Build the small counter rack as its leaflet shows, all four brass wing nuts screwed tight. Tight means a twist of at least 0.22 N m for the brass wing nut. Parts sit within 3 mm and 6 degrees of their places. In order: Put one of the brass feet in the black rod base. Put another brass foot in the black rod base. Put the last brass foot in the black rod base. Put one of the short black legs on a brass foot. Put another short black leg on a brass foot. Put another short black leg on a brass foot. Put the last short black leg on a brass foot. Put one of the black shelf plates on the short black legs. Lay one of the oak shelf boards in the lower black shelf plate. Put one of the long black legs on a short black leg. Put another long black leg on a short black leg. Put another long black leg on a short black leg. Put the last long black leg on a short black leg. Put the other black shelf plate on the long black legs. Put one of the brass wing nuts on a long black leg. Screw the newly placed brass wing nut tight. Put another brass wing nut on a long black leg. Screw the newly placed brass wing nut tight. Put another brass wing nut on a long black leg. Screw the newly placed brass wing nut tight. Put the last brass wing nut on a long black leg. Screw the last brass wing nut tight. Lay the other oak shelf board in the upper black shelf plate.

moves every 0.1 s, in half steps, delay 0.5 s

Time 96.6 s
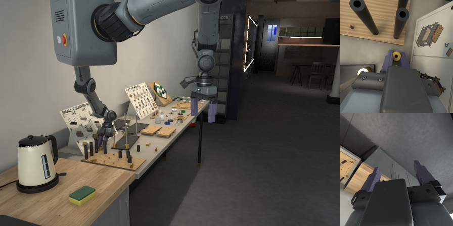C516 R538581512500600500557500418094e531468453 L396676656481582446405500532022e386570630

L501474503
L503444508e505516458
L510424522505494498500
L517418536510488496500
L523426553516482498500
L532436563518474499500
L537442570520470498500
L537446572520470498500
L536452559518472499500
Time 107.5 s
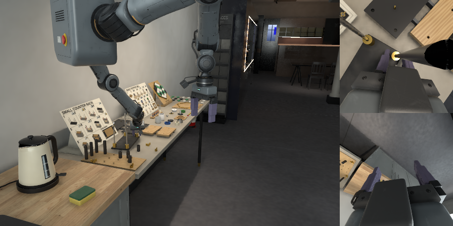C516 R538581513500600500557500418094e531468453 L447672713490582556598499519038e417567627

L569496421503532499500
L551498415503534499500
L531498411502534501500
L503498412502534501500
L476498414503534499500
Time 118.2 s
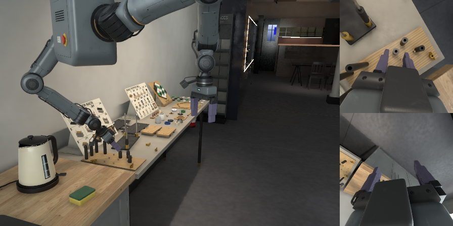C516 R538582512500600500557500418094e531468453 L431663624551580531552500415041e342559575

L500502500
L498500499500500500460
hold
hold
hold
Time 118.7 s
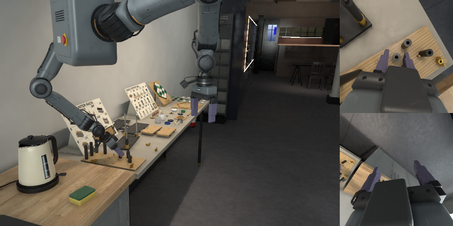C516 R538581512500600500557500418094e531468453 L434672626551580531552500415041e349565578

hold
hold
hold
hold
L499474506
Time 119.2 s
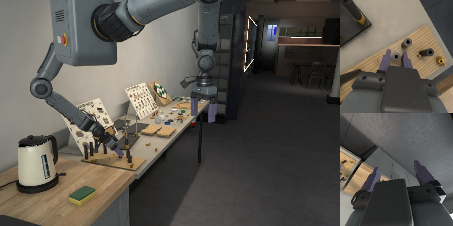C516 R538581512500600500557500418094e531468453 L434672626551580531552500415024e349565578

L496448514500498500500
L487432531499490502500
L480426548497480501500
L476426562497476501500
L472428566499474502500
L471428568499474502500
L473430569499474502500
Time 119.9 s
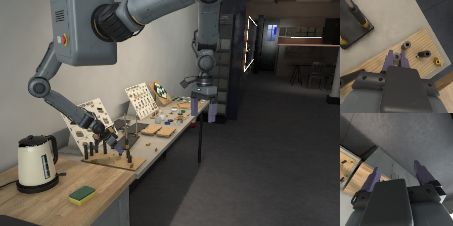C516 R538581512500600500557500418094e531468453 L434667627551580531553500415020e346563578

L471430568499474502500
L472430566499474502500
L472432566498476504500
L473436563497478501500e497502518
L480458548497482501500e499504517
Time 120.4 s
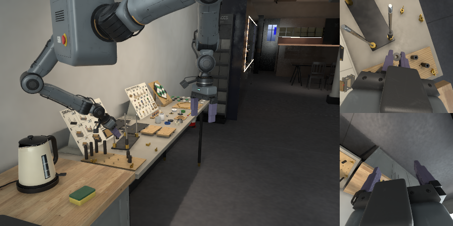C516 R538581512500600500557500418094e531468453 L427647643542582540570499429020e340558575

L487484529499488502500
L496500514
L498508506500498500500
L499506502
hold
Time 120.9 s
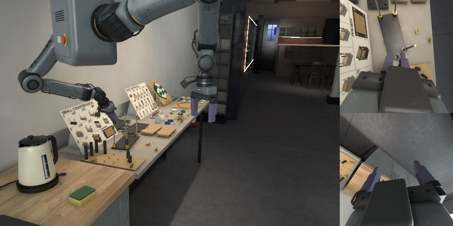C516 R538581512500600500557500418094e531468453 L419628661530583547585499447020e338557577

hold
hold
L501502498
L503506499
L503508499
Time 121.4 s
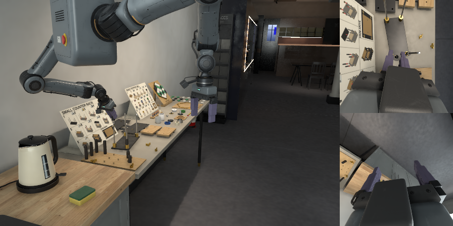C516 R538581512500600500557500418094e531468453 L417627665527584548588500452020e339558579

L502510501
L500510500
L500510500
L500512500
L502514501
L502510501
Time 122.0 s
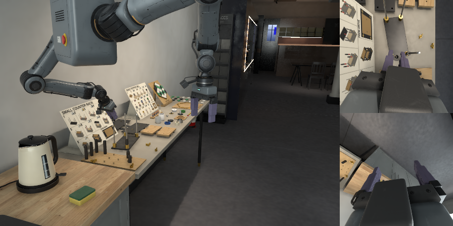C516 R538581512500600500557500418094e531468453 L418628665527584548588500452020e339558579

L502510501
L502510501
hold
hold
L502508501507500494500
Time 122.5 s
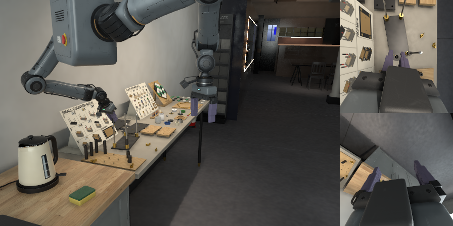C516 R538582512500600500557500418094e531468453 L417631665527584548588500452020e340559579

L503518499510500491500
L503532499509500495500
L503546499
L502560501
L504572502
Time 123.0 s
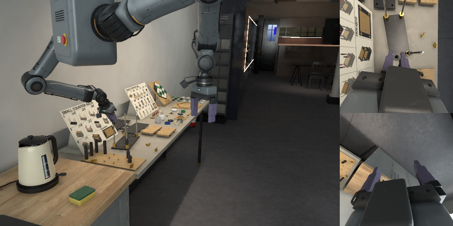C516 R538582512500600500557500418094e531468453 L417633665527583548588500452020e340559579

L502576501
L502574501
L502568501
L502556501
L502538501
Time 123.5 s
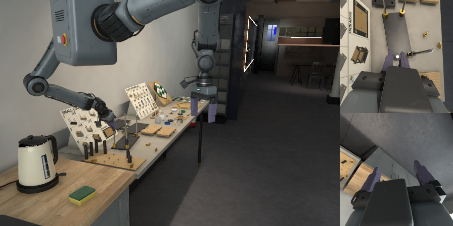C516 R538582512500600500557500418094e531468453 L417645665530580552588499452020e343561578

L502522501500500500515
hold
hold
L502500501
hold
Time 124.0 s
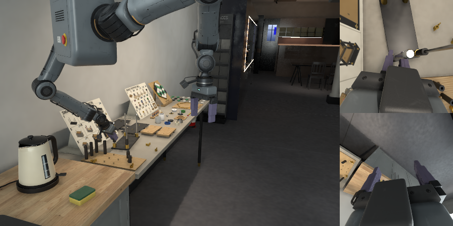C516 R538582512500600500557500418094e531468453 L417663665530580552588499452020e351566582

hold
hold
hold
hold
hold
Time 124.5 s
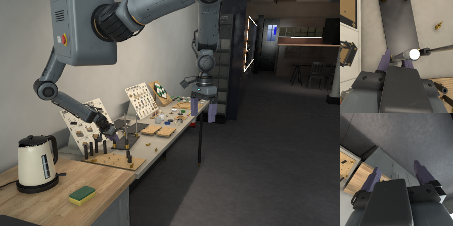C516 R538581512500600500557500418094e531468453 L418665665530580552587499452035e352567583

L490482483
L483464464500500500506
L489464443500506500500
L510470435500514500500
L538486427500524500500
L556502424500532500500
L567508424500534500500
L567510424500534500500
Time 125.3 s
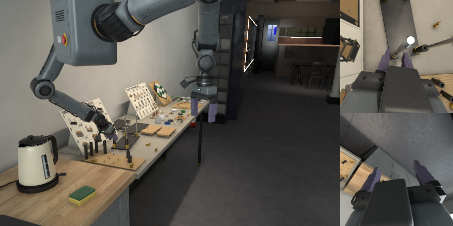C516 R538581512500600500557500418094e531468453 L416661661530580552588499452035e349565579

L564510425500534500500
L560510430500532500500
L547506446500526500500
L534504462500518500500
L516504477498510499500
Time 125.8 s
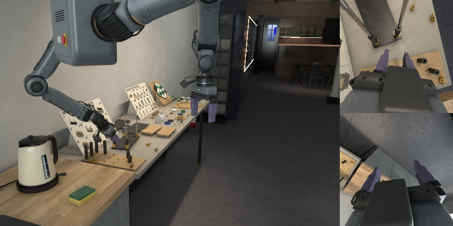C516 R538581512500600500557500418094e531468453 L426658641541580544574499433041e345561574

L509502489
L503500497500502500500
hold
hold
L510520507
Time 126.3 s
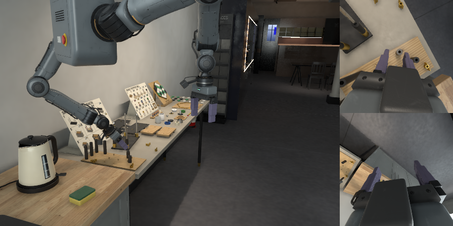C516 R538581512500600500557500418094e531468453 L441661625550580532554500416041e347563576

L521540513
L522546514
L514542508
L506530502
L502516501
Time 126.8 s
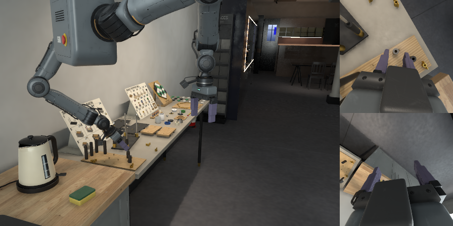C516 R538581512500600500557500418094e531468453 L442661623551580531552499415041e347563576

L498508499
hold
hold
L502498501500500500460
L500500500
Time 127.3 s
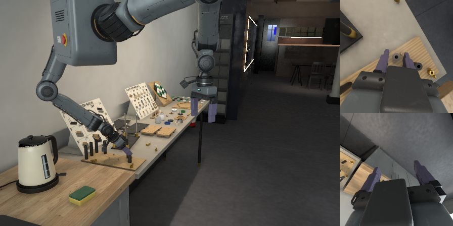C516 R538581512500600500557500418094e531468453 L446671626552580531552499415041e355568580

L500500500
hold
hold
hold
hold
hold
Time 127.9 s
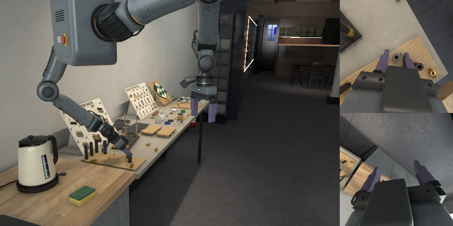C516 R538581512500600500557500418094e531468453 L446672626551580531552499415036e356569580

L502472505
L504444517500498500500
L509432541500492500500
L517430566503484499500
L522432581503480499500
L521436583503482499500
L520438587503482499500
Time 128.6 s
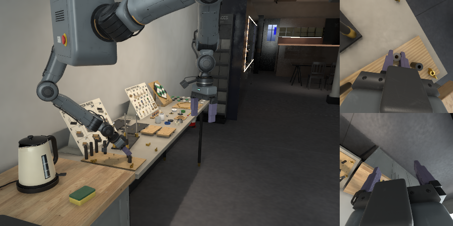C516 R538581512500600500557500418094e531468453 L446670626551580531552499415020e355568580

L519438588502480501500
L521436587502480501500
L520436587502480501500
L510440589503480499500
L499446593503480499500
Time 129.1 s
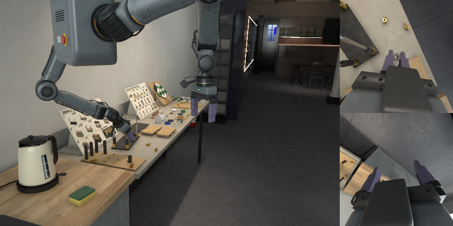C516 R538581512500600500557500418094e531468453 L450651644547579538563500422020e354568581

L483456597502480501500
L465464598502480501500
L449476594503480499500
L441484588503480499500
L437488586502480501500
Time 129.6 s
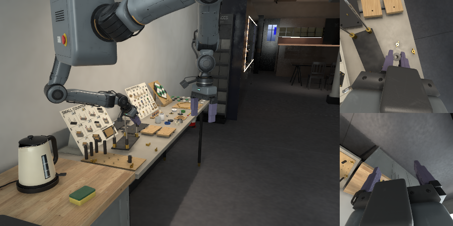C516 R538581512500600500557500418094e531468453 L455634668539579548576501436020e363573588

L435488587502480501500e503500534
L435490585503482499500
L438492580503482499500
L454502561502486501500
L470512539500492500500
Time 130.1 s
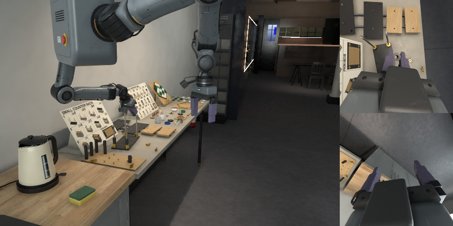C516 R538581512500600500557500418094e531468453 L445626694529577556587502451020e368574596

L484516517500496500500
L493512506
hold
hold
hold
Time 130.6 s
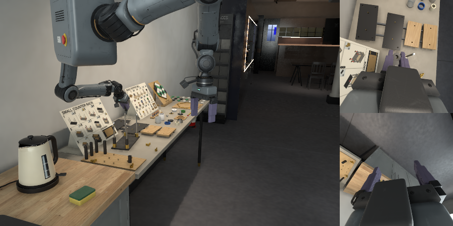C516 R538581512500600500557500418094e531468453 L428624716520576561594503466020e370575605

L501502498
L500506500
L500508500
L502508501
L502510501
L500512500
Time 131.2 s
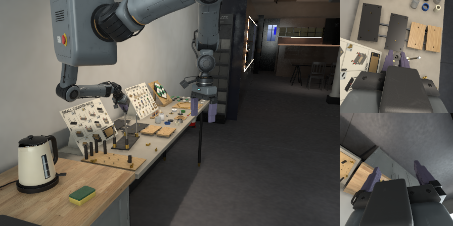C516 R538581512500600500557500418094e531468453 L426626718519576562595503468020e370574607

L499512497
L501514498
L501512498
L500510500
L501510498
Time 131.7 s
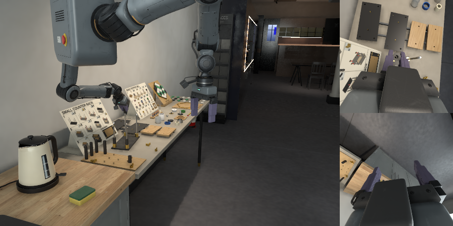C516 R538581512500600500557500418094e531468453 L426629718519576562595503468020e371574607

hold
L501502498
hold
hold
L500510500492500499500
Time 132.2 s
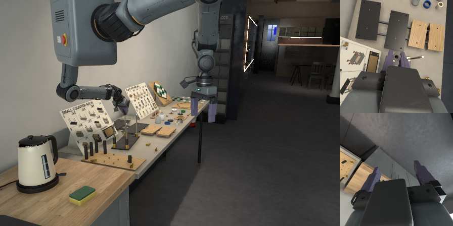C516 R538581512500600500557500418094e531468453 L426632718519576562595503468020e371575607

L501522503487500499500
L501536503490500498500
L499550502
L500564500500500500500
L500572500
L500574500
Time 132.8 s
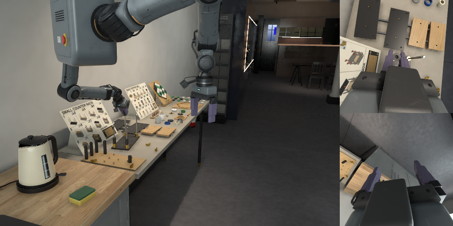C516 R538581512500600500557500418094e531468453 L426634718519579559595501468020e372575607

L500572500
L500564500
L500552500
L500536500
L502520501500500500515
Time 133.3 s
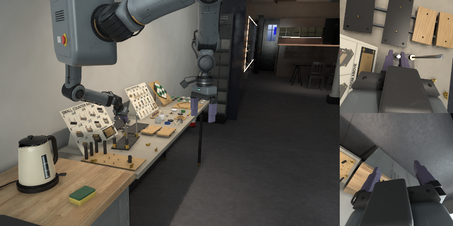C516 R538581512500600500557500418094e531468453 L426651718519580557595500468020e376575611

L500508500
hold
hold
hold
hold
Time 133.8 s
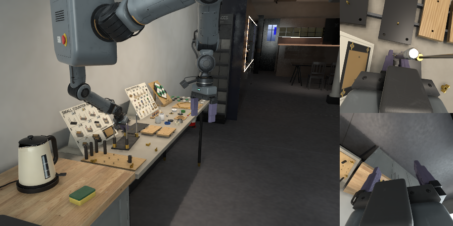C516 R538581512500600500557500418094e531468453 L426665718519580557595500468020e382575617

L500500500
hold
hold
L497476488
L495450476500502500506
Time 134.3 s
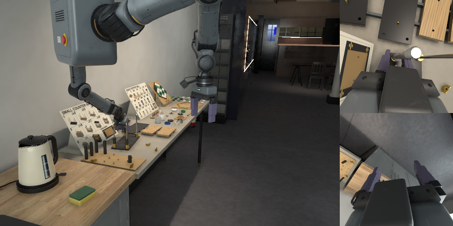C516 R538581512500600500557500418094e531468453 L426665718519580557595500468035e382574617

L496434464500504500500
L506422461500508500500
L516414457500514500500
L523410456500518500500
L526410455500518500500
L527414451500520500500
L534424441500522500500
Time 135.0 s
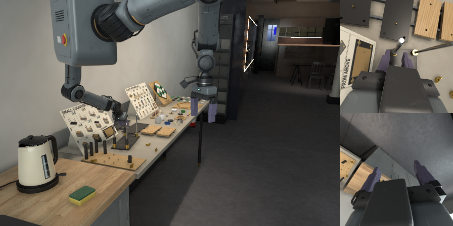C516 R538581512500600500557500418094e531468453 L426654713521580556594500466035e376575609

L541438430500522500500
L547456420498520499500
L550472413498520499500
L549486410500520500500
L548496407500520500500
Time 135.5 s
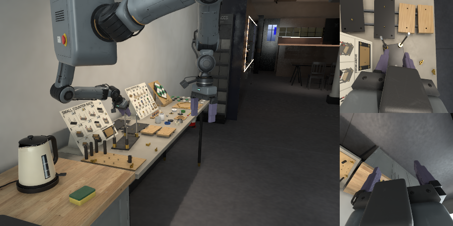C516 R538581512500600500557500418094e531468453 L432630700530580552587500451041e367574597

L544500406500520500500
L537500403500518500500
L526500398500518500500
L514500395500520500500
L501502396500520500500
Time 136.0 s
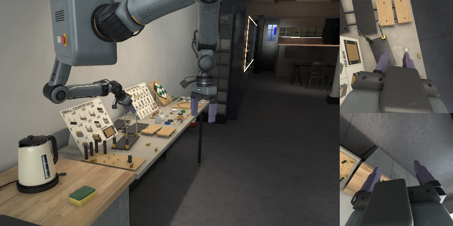C516 R538581512500600500557500418094e531468453 L445621677539580546576500435041e362572587

L492502397499518497500
L485502398498518499500
L480504398500518500500
L480512400500520500500
L481526403500522500500
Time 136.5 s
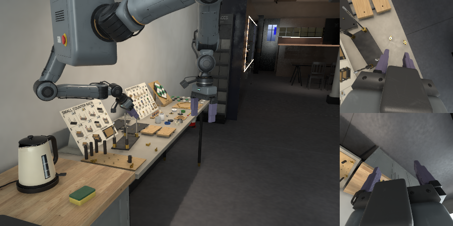C516 R538581512500600500557500418094e531468453 L452621649546580538563500422041e354567578

L485552422500524500500
L490576441500524500500
L494592467500522500500
L500598485498520499500
L502598496498518499500
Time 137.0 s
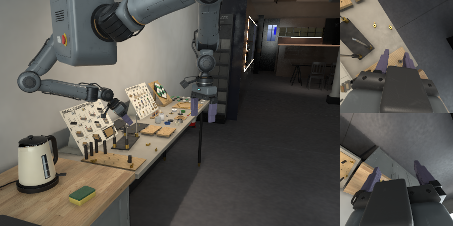C516 R538581512500600500557500418094e531468453 L448623621552580528548500412041e342556567

L499590497500516500500
L499572497500514500500
L499548497500510500500
L498526499
L498514499500502500500
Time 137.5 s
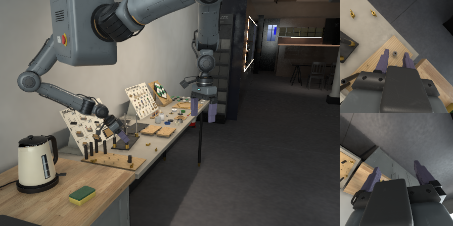C516 R538581512500600500557500418094e531468453 L446646610557580517529500404041e339557572

hold
hold
hold
L514520504
L525540507
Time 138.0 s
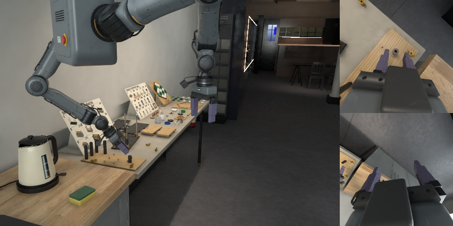C516 R538581512500600500557500418094e531468453 L446660609559580512520500402041e344562579

L525544507
L514540504
L506530501499500502500
L504518500
L500508500
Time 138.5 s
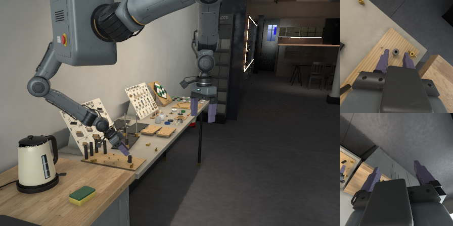C516 R538582512500600500557500418094e531468453 L448664610559580512520500402041e346564580

hold
L500500500500500500460
L500500500
hold
hold
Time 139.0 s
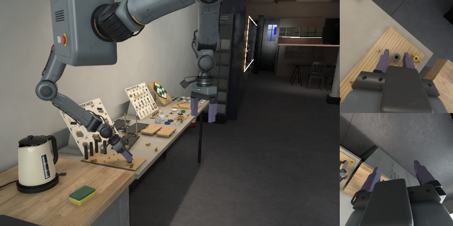C516 R538581512500600500557500418094e531468453 L451672610559580512520500402041e354568582

hold
hold
hold
hold
L502476505
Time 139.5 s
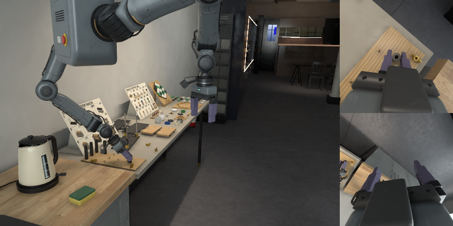C516 R538581512500600500557500418094e531468453 L451672610559580512520500402020e354568583

L507452518500498500500
L517446546500488500500
L530450573501478498500
L537456586501474498500
L538462590501474498500
L539464593501474498500
L539464593501474498500
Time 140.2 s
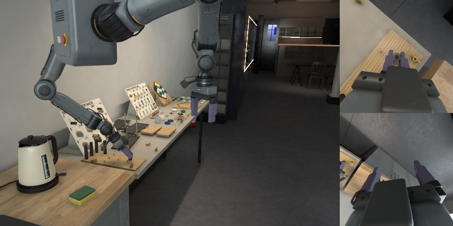C516 R538581512500600500557500418094e531468453 L451667612558580512520500402019e352567582

L537462592501474498500
L531462591503474499500
L525464593503472499500
L516464594501472498500
L503462595501472498500
